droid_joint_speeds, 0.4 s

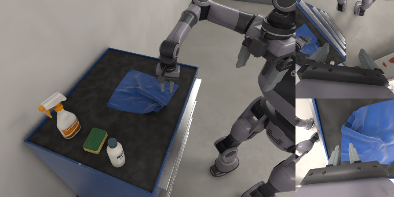R joints 105 59 -111 100 -84 80 -16, 448 -334 954, 0 1 -100, 82 -58 0, 28. L joints 137 -2 -96 73 -43 97 -105, 338 -49 1228, 0 0 -100, 0 100 0, 94. Torso joints 390. Camera 756 214 1595, -24 -62 -75, -92 39 -3

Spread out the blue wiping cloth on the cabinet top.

[-0.15, -0.51, 0.07, -0.53, 0.10, -0.04, 1.47, 0.71, 0.00, 0.00, 0.00, 0.00, 0.00, 0.00, 0.00, 0.00, -0.001]
